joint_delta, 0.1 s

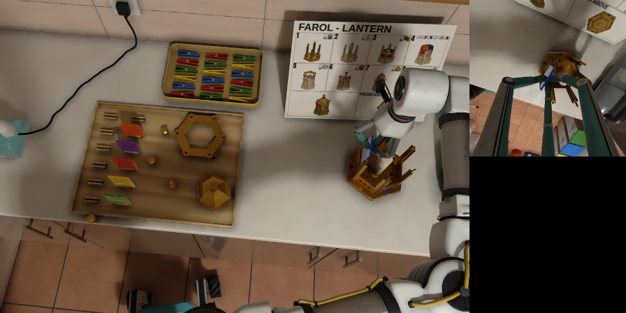R joints 72 92 -70 75 -91 91 -85, 401 -667 1075, 2 -1 -100, -37 -93 0, 0, tips 0 -8 199, 4 3 199, -4 3 199. Torso joints 464. Base. Camera 63 -264 2041, 36 -6 -93, -16 -99 0

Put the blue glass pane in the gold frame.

R486502489502508475500509t500514495i484490493m516490493 B500500500
